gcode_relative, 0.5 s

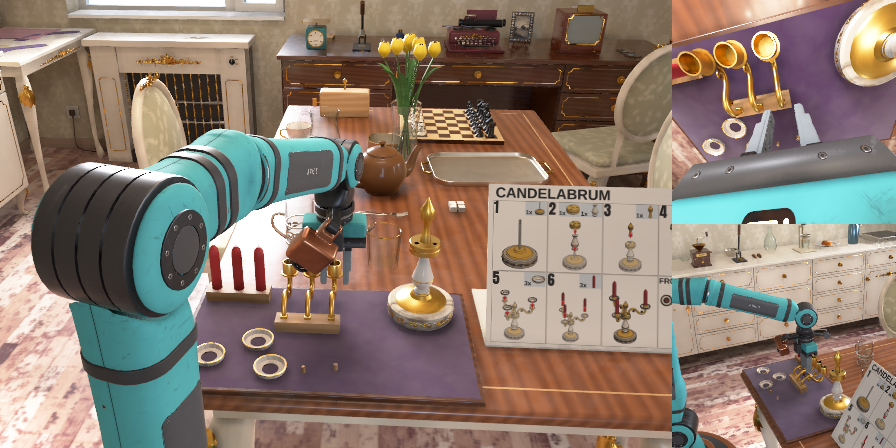R 466 -343 120, 0 0 -100, -39 -92 0, 30. Camera -440 -2 730, 83 -31 -46, -35 -94 0

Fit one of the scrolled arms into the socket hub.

G91 G1 X0.4 Y1.3 Z-27.2 A0.0 B0.0 C-0.6 S29.6
